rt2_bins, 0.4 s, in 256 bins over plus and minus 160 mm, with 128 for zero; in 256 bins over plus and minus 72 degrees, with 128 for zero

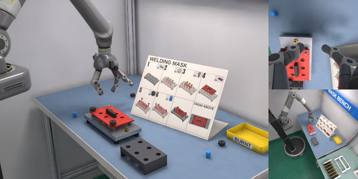R 536 -114 132, 0 0 -100, 95 -31 0, 44, tips 0 -35 176, 30 124 157, 0 32 178, -30 120 161. Base. Camera -533 -1125 685, 73 58 -36, 61 -79 -3

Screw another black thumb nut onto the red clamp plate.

0 202 140 128 129 128 129 181 128 128 128 128 128 128 128 128 128 128 127 129 128 128 128
